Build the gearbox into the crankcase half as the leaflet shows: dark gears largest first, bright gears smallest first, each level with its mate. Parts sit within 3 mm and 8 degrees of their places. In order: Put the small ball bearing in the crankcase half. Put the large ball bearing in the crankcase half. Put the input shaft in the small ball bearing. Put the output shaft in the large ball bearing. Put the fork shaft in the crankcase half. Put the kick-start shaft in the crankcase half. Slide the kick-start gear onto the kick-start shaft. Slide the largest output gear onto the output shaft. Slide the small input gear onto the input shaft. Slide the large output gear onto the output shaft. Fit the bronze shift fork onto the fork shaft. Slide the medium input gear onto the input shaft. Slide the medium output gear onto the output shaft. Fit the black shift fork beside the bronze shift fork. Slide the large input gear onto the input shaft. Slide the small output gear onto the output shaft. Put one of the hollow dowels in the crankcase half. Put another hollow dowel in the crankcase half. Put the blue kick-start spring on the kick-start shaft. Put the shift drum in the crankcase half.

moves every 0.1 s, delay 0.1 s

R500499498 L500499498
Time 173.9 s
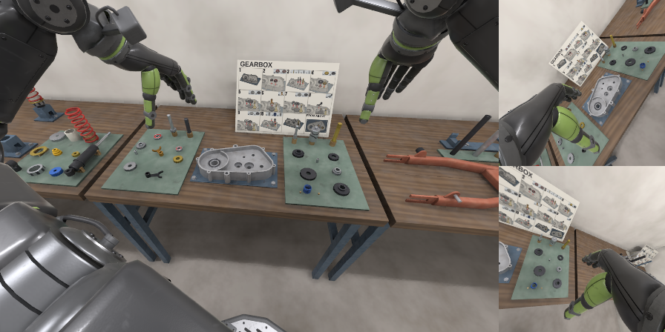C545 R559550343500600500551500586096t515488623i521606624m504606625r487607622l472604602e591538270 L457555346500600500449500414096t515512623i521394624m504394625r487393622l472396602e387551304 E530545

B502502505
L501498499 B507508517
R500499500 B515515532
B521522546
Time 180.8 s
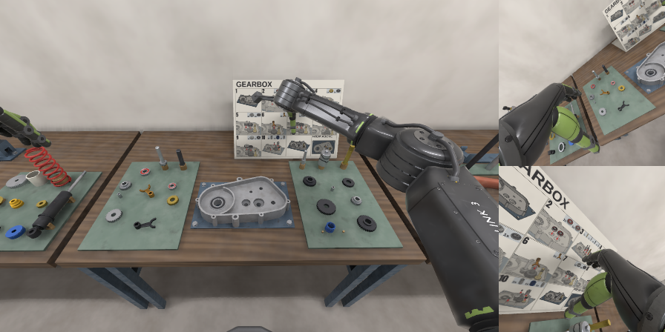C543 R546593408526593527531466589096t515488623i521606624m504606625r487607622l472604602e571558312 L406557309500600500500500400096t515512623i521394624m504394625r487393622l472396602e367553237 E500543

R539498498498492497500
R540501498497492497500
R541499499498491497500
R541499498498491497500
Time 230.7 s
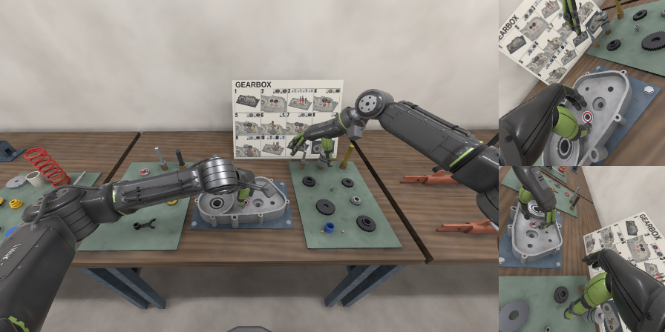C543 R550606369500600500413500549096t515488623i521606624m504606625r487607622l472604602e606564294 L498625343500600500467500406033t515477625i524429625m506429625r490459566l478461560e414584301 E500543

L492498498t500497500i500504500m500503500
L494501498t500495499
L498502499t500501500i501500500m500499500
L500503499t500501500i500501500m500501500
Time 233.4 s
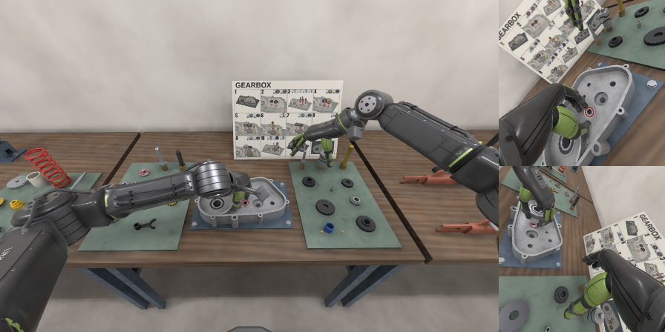C543 R550606370500600500413500549096t515488623i521606624m504606625r487607622l472604602e606564294 L495627343501600501467501406025t515473624i524433625m506434625r490459566l478461560e411584299 E500543

L499504498
hold
Li499500501
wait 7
L498502498i501500500
L498499498
L498497498
L498495497
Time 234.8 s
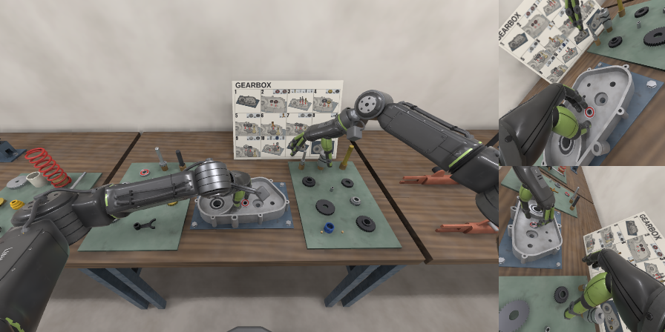C543 R550606370500600500413500549096t515488623i521606624m504606625r487607622l472604602e606564294 L495626343501600501467501406025t515473624i524434626m506434625r490459566l478461560e411584300 E500543

L499496495i500500499
L499497495
L499499496
L499501497
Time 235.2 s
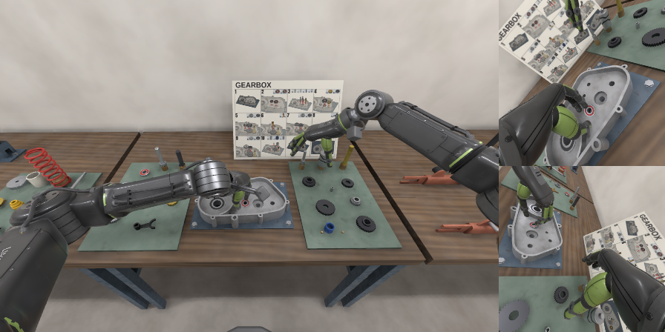C543 R550606369500600500413500549096t515488623i521606624m504606625r487607622l472604602e606564294 L494625341500600500467500406025t515473624i524434625m506434625r490459566l478461560e411584299 E500543

L499502499
L499501500
L499500500
L499500500i499500501
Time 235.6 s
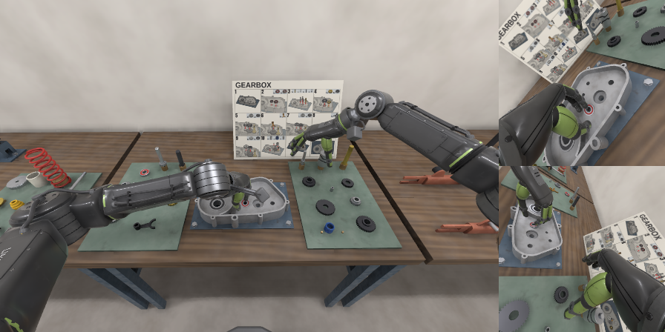C543 R550606369500600500413500549096t515488623i521606624m504606625r487607622l472604602e606564294 L494626341500600500467500406025t515473624i524434625m506434625r490459566l478461560e411584299 E500543

L499501500
L499501501
hold
hold
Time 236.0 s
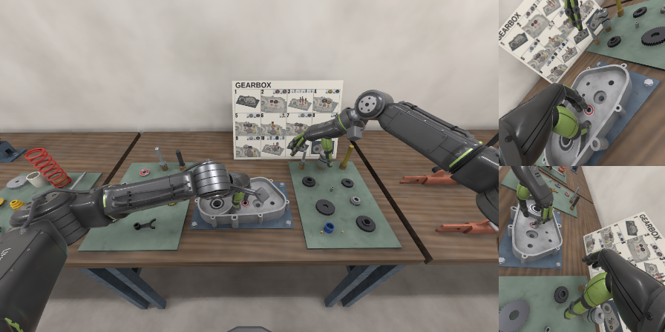C543 R550606370500600500413500549096t515488623i521606624m504606625r487607622l472604602e606564294 L494626342500600500467500406024t515473624i523435625m506434625r490459566l478461560e411584299 E500543

Li500497501
hold
Li501496501
hold
Li501495501
hold
Li500494501
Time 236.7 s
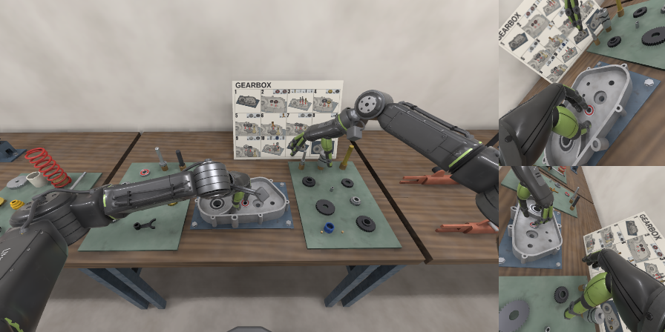C543 R550606370500600500413500549096t515488623i521606624m504606625r487607622l472604602e606564294 L494626342500600500467500406024t515473624i524435625m506434625r490459566l478461560e411584299 E500543

hold
hold
L499501501
hold
L500501501
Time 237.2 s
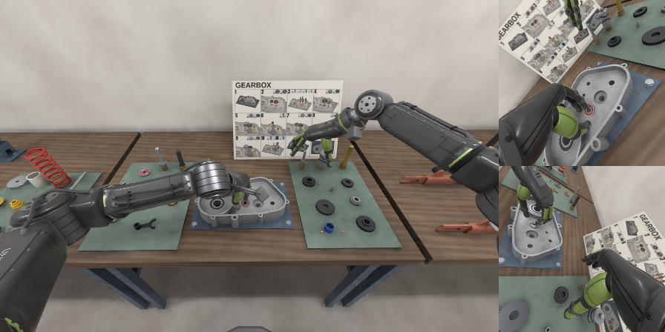C543 R550606370500600500413500549096t515488623i521606624m504606625r487607622l472604602e606564294 L494626342500600500467500406024t515473624i523434625m506434625r490459566l478461560e411584299 E500543

Li501496501
L500501501
Li501495501
Li501494501
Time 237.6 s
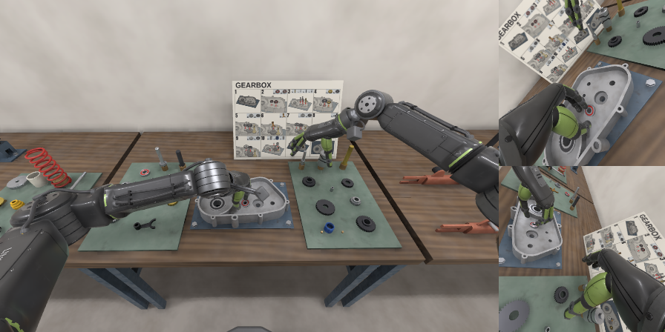C543 R550606370500600500413500549096t515488623i521606624m504606625r487607622l472604602e606564294 L494626343500600500467500406024t515473624i524435625m506434625r490459566l478461560e411584300 E500543

hold
Li501493501
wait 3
Li500494502
hold
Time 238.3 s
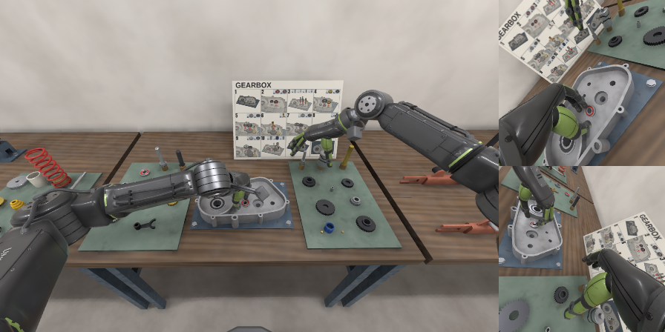C543 R550606370500600500413500549096t515488623i521606624m504606625r487607622l472604602e606564294 L494626343500600500467500406025t515473624i524434625m506434625r490459566l478461560e411584300 E500543

hold
L501501500
L502502500
L503502500
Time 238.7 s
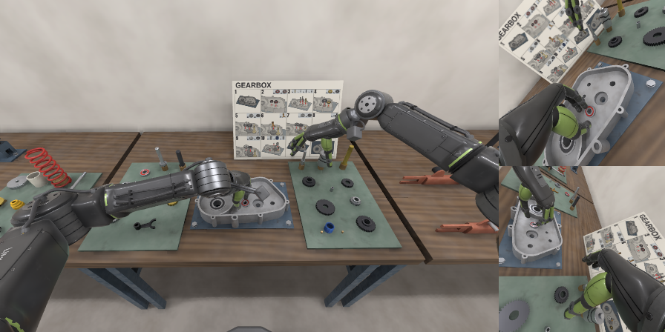C543 R550606370500600500413500549096t515488623i521606624m504606625r487607622l472604602e606564294 L495626343500600500467500406024t515473624i523434625m506434625r490459566l478461560e411584300 E500543

L503502498
L504502497i502493501
L505503496i502492501
Li502497500
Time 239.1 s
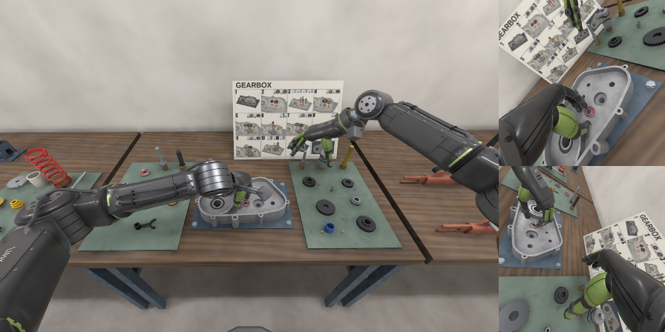C543 R550606370500600500413500549096t515488623i521606624m504606625r487607622l472604602e607564294 L496627342500600500467500406027t515473624i524430626m506434625r490459566l478461560e413584300 E500543

L501500498i500504499
Li499505499
Li499504499
hold
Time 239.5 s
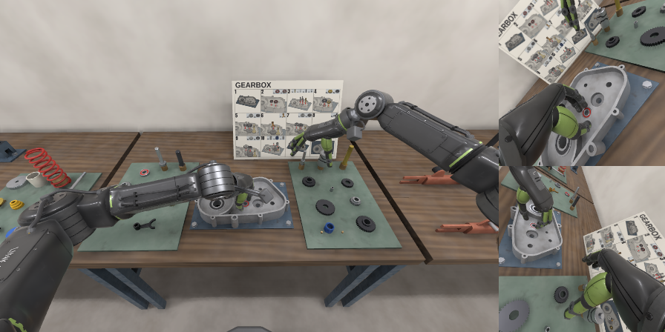C543 R550606369500600500413500549096t515488623i521606624m504606625r487607622l472604602e606564294 L496627342500600500467500406025t515473624i524432625m506434625r490459566l478461560e413585300 E500543

Li500501500
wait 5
L499489500
L497479500
L490475500
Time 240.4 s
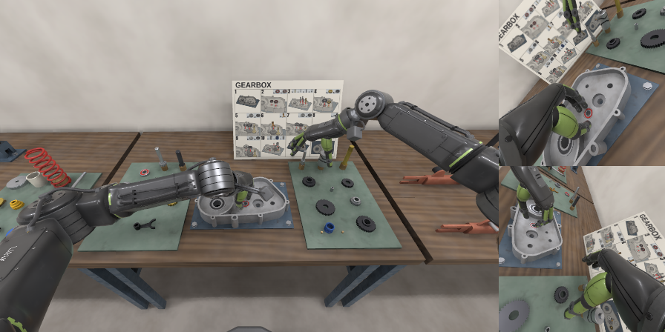C543 R550606369500600500413500549096t515488623i521606624m504606625r487607622l472604602e606564294 L496624342500600500467500406025t515473624i524434625m506434625r490459566l478461560e413584300 E500543

L483476501500499500500e487484499
L472482503499498500500
L462491505499497500500t500502500i500498500m500498500
L456497506499497500500
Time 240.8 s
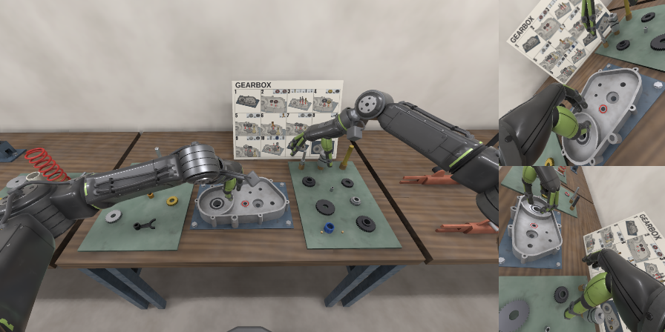C543 R550606369500600500413500549096t515488623i521606624m504606625r487607622l472604602e606564294 L487616343500600499469500405025t515473624i524434625m506434625r490459566l478461560e407578299 E500543

L454499507500497500500t500504500i500495500m500495500
L455499507500497501500
L456498507499497501500t500505500i500495500m500495500
L456499507499497500500e475491478
